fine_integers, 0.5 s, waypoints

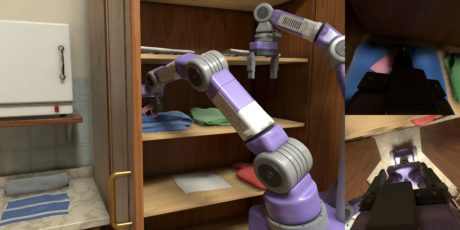R 362 -27 1303, 0 0 -100, 0 -100 0, 94. L 697 331 1194, 88 -5 -46, -5 -100 0, 8. Camera -538 715 1299, 92 -38 -13, -38 -92 0
36214,-2729,130271,31412,-6,7,9400,69687,33095,119362,26610,-696,16102,815

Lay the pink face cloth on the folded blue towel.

36206,-2719,130262,31417,-5,-2,9400,70110,28520,116064,27744,-790,14181,4818
